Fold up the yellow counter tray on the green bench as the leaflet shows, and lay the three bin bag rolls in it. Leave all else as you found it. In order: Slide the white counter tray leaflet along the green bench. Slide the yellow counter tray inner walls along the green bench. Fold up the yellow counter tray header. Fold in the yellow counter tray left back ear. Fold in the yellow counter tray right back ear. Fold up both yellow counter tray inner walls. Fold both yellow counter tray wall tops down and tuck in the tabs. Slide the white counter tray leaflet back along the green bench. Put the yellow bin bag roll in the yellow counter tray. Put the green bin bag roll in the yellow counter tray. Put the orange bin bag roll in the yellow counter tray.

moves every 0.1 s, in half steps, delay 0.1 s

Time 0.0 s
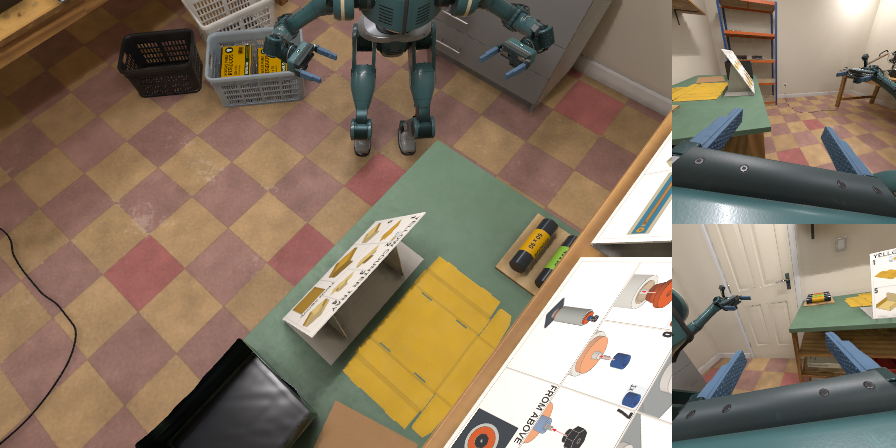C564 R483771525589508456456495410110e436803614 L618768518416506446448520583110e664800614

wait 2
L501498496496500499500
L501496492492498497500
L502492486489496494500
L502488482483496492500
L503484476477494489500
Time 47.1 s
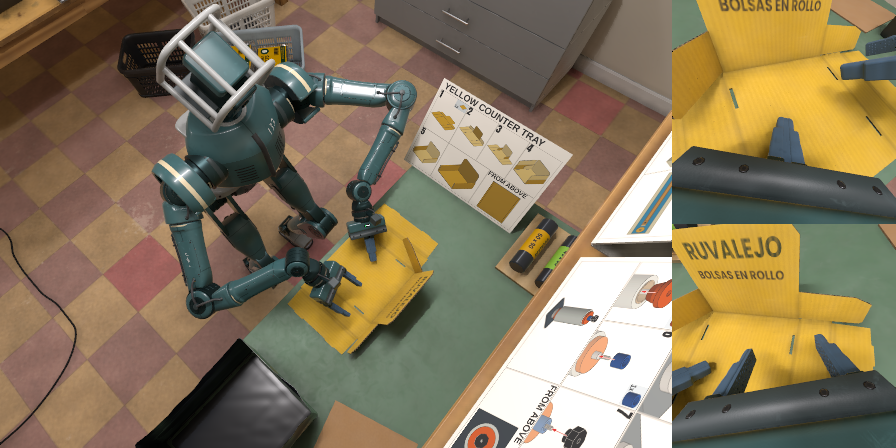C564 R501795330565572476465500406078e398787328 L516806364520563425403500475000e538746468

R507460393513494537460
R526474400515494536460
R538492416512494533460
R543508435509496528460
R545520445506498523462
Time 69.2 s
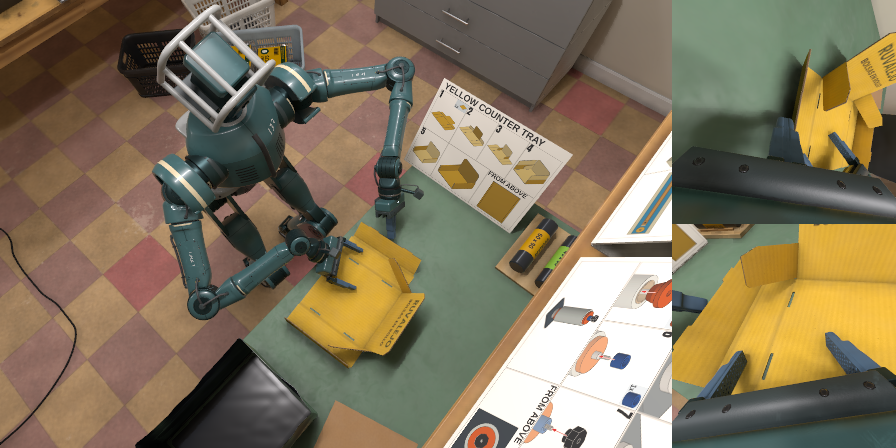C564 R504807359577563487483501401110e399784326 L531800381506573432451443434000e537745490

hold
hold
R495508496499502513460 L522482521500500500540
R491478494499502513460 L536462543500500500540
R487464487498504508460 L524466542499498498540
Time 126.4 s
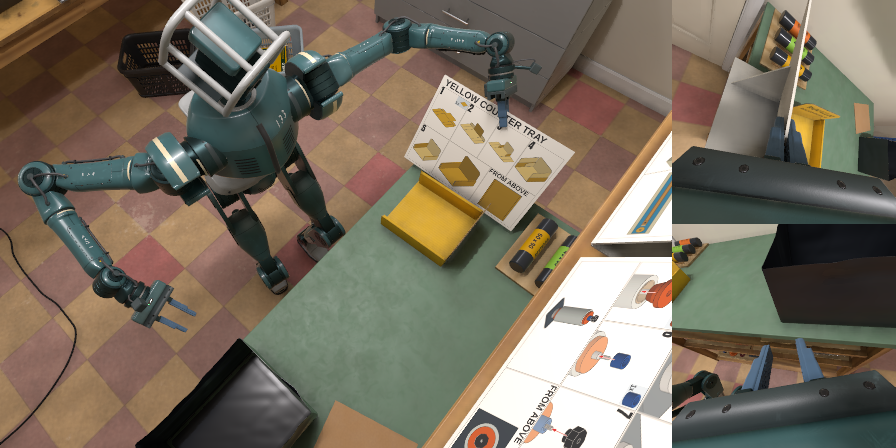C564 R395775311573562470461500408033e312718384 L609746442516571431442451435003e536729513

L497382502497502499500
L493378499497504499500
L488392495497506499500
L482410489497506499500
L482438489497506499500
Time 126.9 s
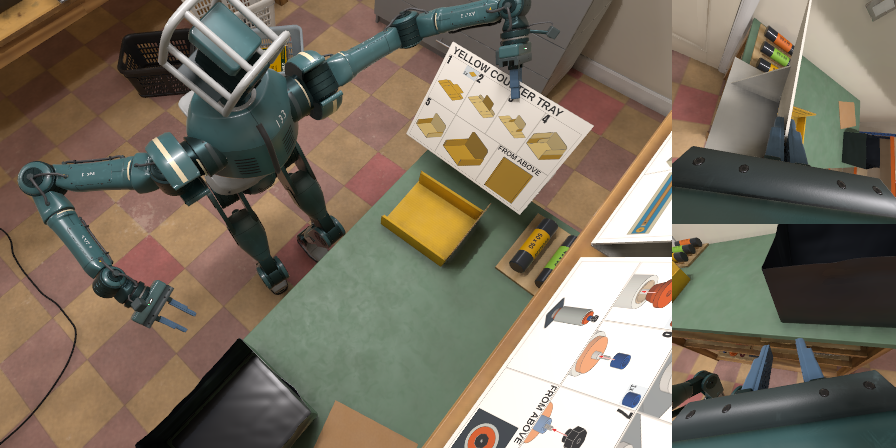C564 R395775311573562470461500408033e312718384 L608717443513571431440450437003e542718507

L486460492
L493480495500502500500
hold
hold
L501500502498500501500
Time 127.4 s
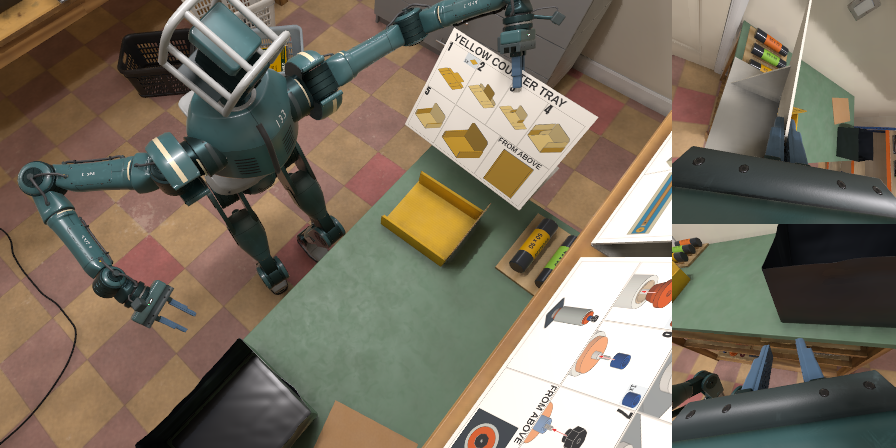C564 R395775311573562470461500408033e312718384 L605708441511571431438451439003e544714504

hold
L496500498497502499500
L483498478488508491500
L467498459477516483500
L450500445476524482500
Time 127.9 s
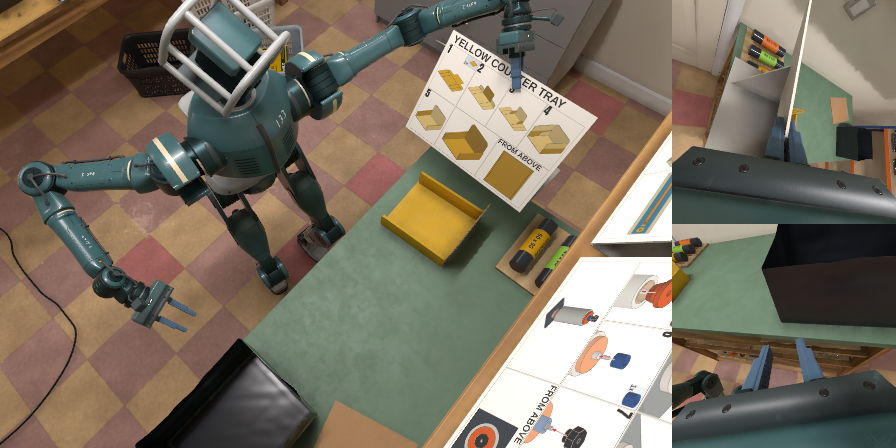C564 R395775311573562470461500408033e312718384 L603708439512568427435450443003e543716505

L438500436482528485500
L423500422484532488500
L412502414486536492500
L406502408488540495500
L403502403492540498500
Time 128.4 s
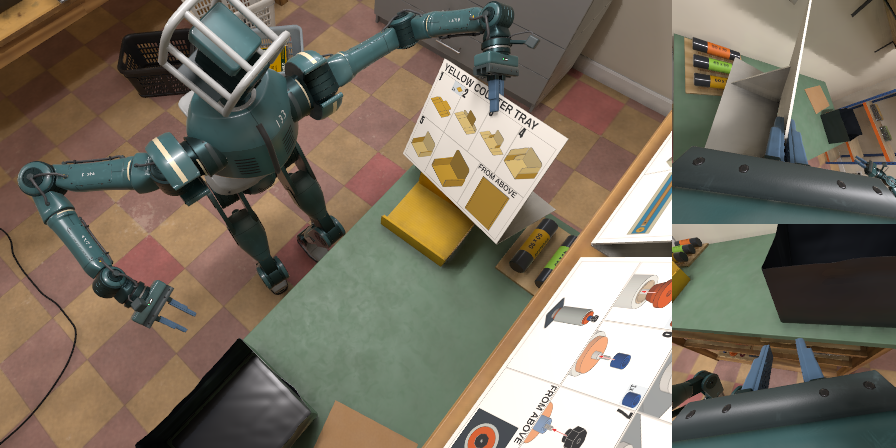C564 R395775311573562470461500408033e312718384 L586709420499552415417452472003e540721509

L400502398495544499500
L398502394496546500500e527452450
L399502392498548501500e531436434
L401500391500548500500e531428418
L401502391502546499500
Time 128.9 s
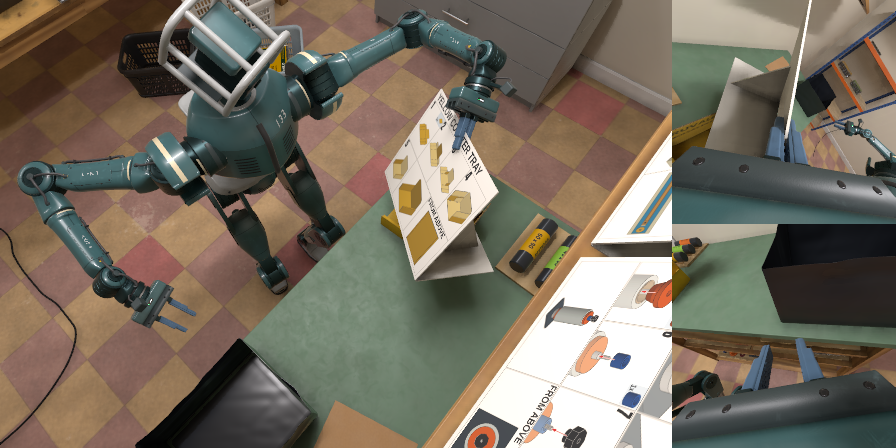C564 R395775311573562470461500408033e312717384 L560709393465548419413453510003e546711499

L402504393503544498500
L396506391503544498500
L396506391502540499500e508458369
L391508390502540499500e497464357
L391510390503538498500e486478347
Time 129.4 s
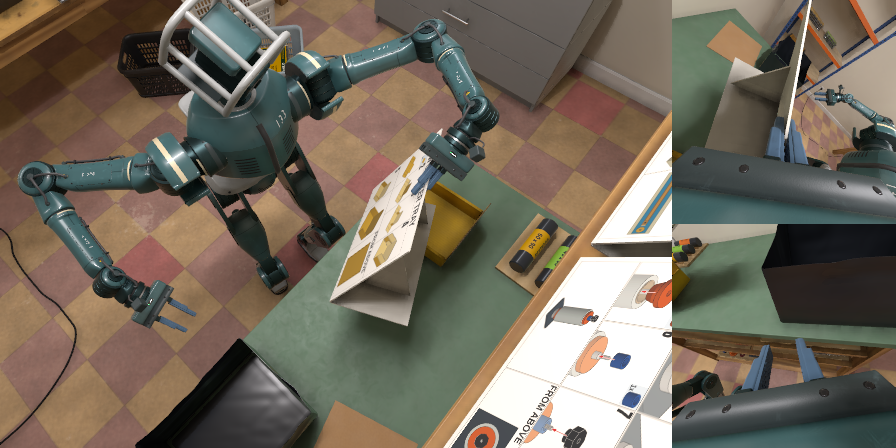C564 R395775311573562470461500408033e312718384 L533711364436550442423453544003e552697468

L398514394506536499500e472486350
L413518407506530499500e461492363
L429522423509522495500
L443530436513516490500
L456540447515512487500
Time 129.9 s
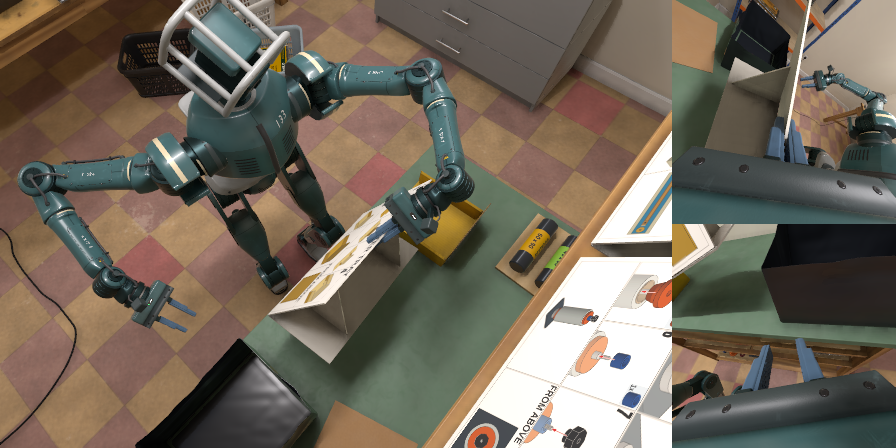C564 R395775311573562470461500408033e312717384 L508716338424555467438452562003e544693431

L467552459517510486500
L484568479515506487500
L498584497513502490500
L507594508509500492500
L508590509507500496500e508526498
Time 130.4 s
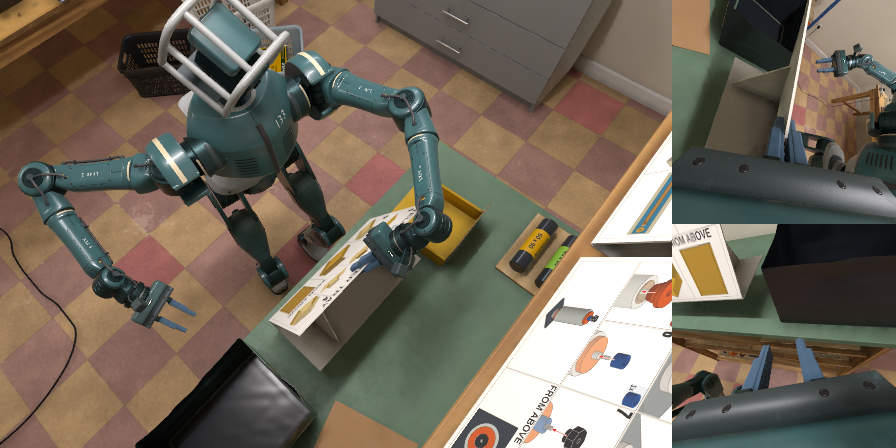C564 R395775311573562470461500408033e312718384 L501732330430569482437451560003e535697415

L505574509505500497500e506520499
L503552505
L502532503
L501522502
hold
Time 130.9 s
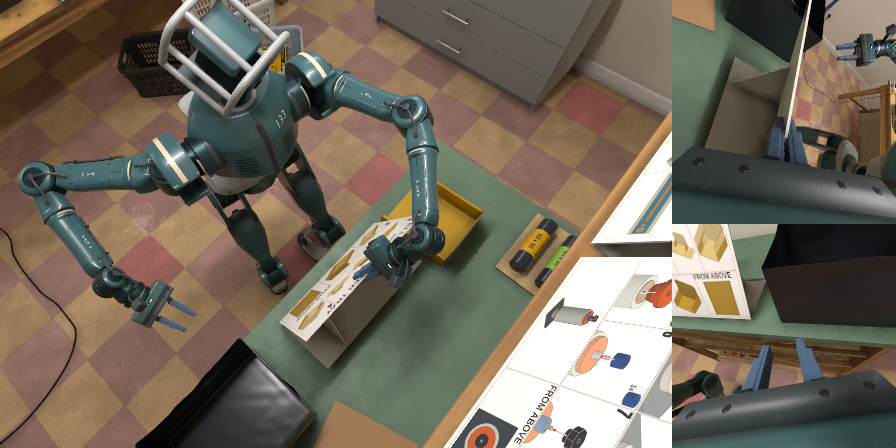C564 R395775311573562470461500408033e312718384 L502750331432571484435451558003e537703414

L500504500
hold
hold
L498502501502500499540
L498502501502500499540
L500502500502500499540
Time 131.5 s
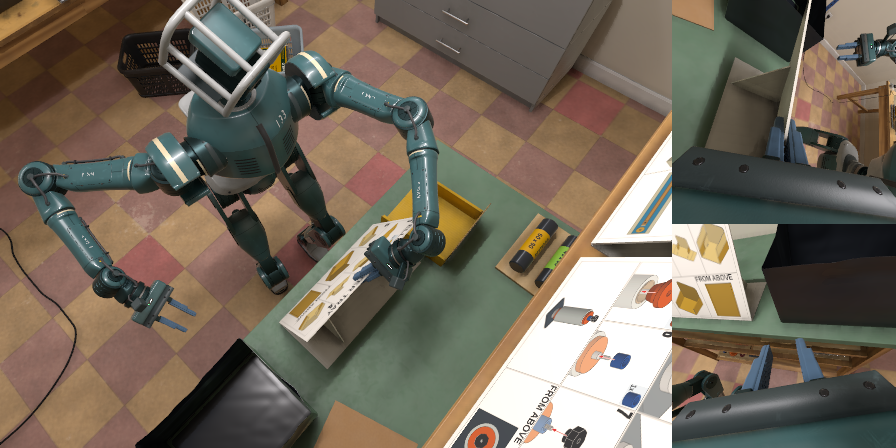C564 R395775311573562470461500408033e312718384 L503751331431570484436450558008e537704414

L502500499501500497540
L500500500499500498540
L500498500500500500536
hold
hold
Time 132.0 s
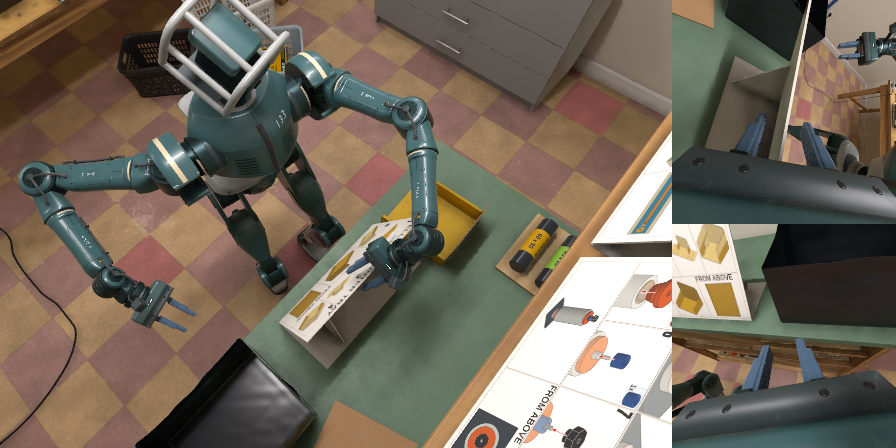C564 R395775311573562470461500408033e312718384 L502751331431571485435450558053e537703414

hold
hold
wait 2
L503494501
L507488501
L516472500
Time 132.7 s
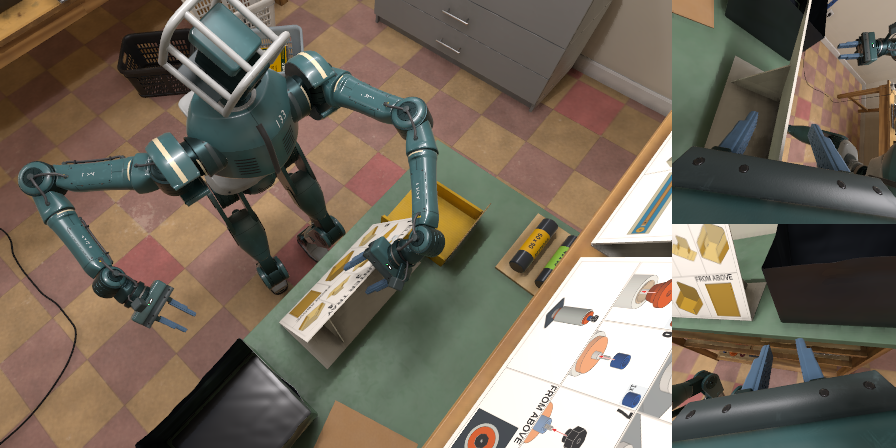C564 R395775311573562470461500408033e312718384 L503751331431571485436450558071e537703414

L524454498
L534438499499498498500
L541430504499496498500
L553436528497486495500
L562450561496474489500
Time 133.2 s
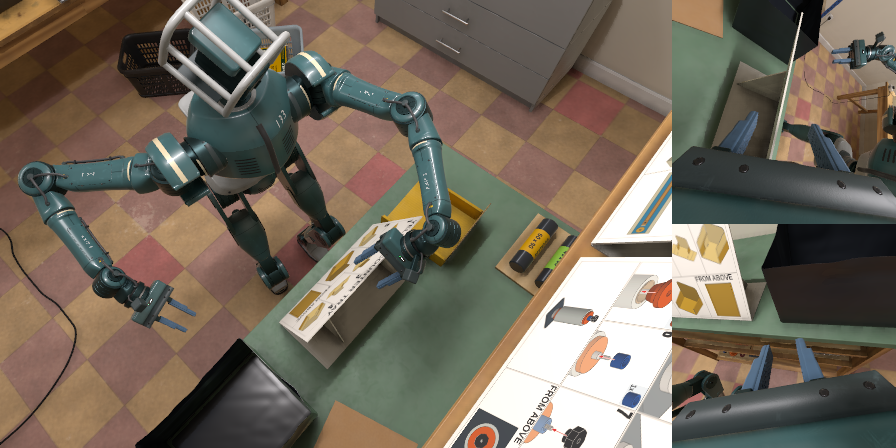C564 R395775311573562470461500408033e312718384 L510738331432572483434451557071e536699415

L568460588494466485500e552440639
L572472597491460484500e540448655
L576486602490454483500
L578502601491450480500
L577512594491450480500e513514647
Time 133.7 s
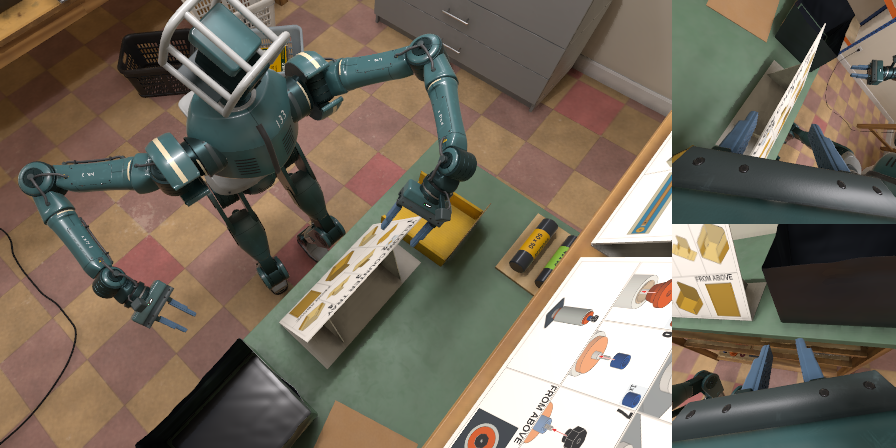C564 R395775311573562470461500408033e312718384 L529729353452577459413465534071e547687451

L572522586493452479500e511542628
L570528582493452479500e506562616
L564528581493452479500e499572604
L562530580494454481500e492572592
L556532574494456481500e488574576
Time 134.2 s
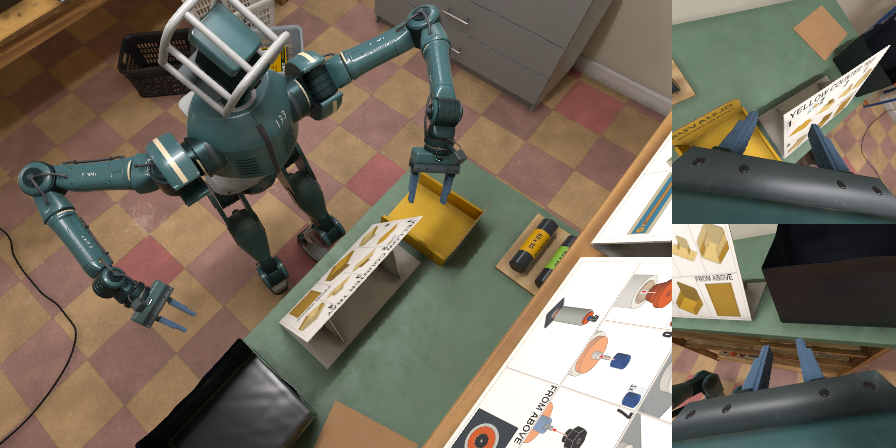C564 R395775311573562470461500408033e312718384 L548734377492578438402484492071e549699486

L552538571495458482500
L547540566493462483500
L540538558494464485500
L529532543496472489500
L518524527498482492500
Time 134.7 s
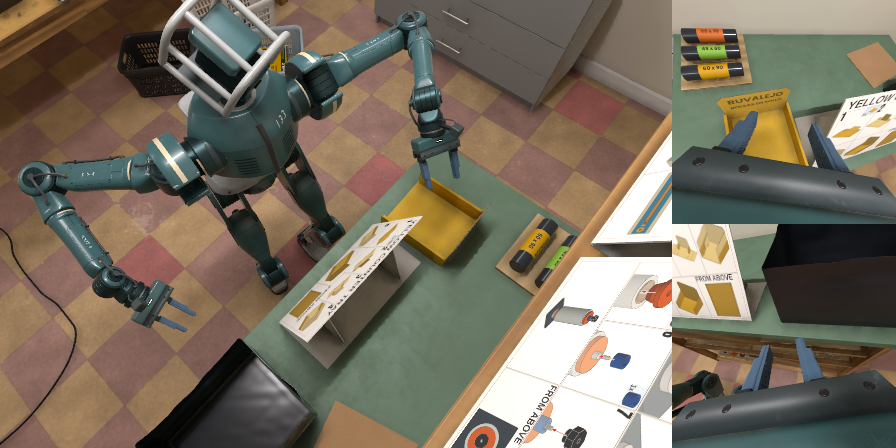C564 R395775311573562470461500408033e312718384 L561744395528572437410497457071e544717504

L508514514500492496500
hold
hold
hold
hold
B499502499
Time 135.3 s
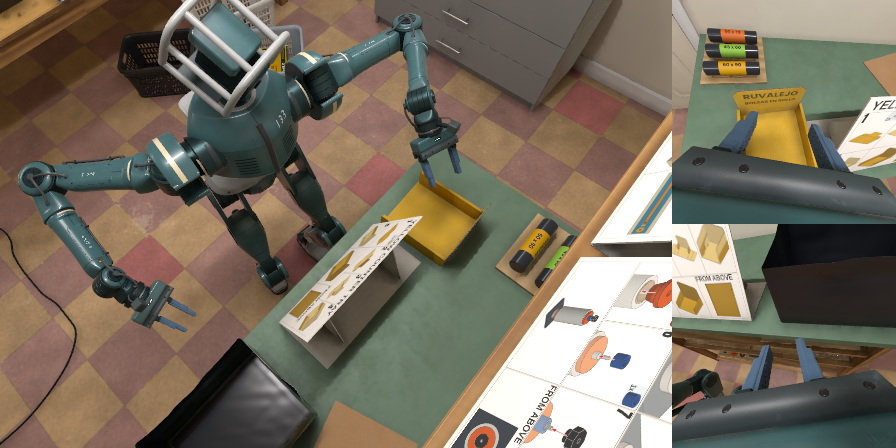C564 R395775311573562470461500408033e312718384 L563747399536570438414500450071e542721507

B497505497
B496508495
B495510494
B494512492
B492515491
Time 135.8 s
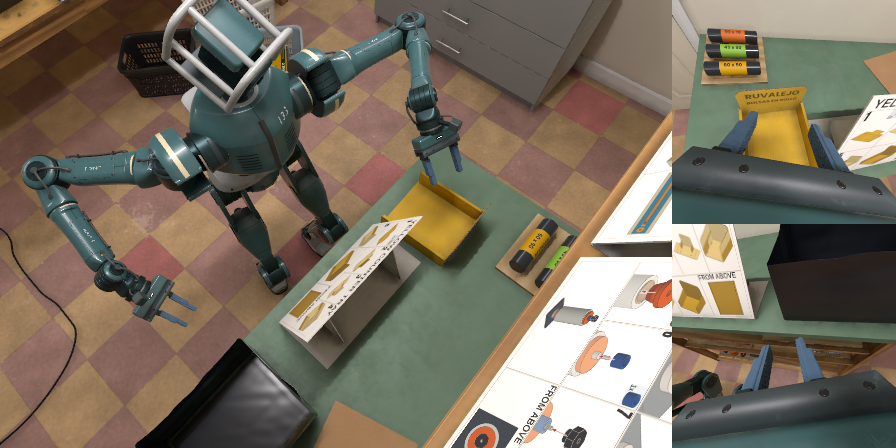C564 R395775315572562469460500408033e312718389 L565747401535570438413500451071e544721509

B491518489
B490520488
B489522486
B488525485
B487527484
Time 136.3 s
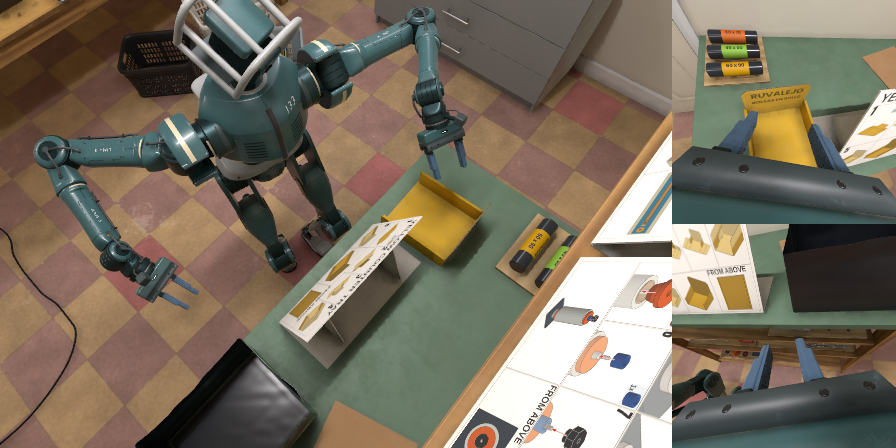C564 R394775327571562465456500410033e315718404 L568747405532570436411500455071e552721513

B486528483
B485530481
B485532480
B484533479
B483535479
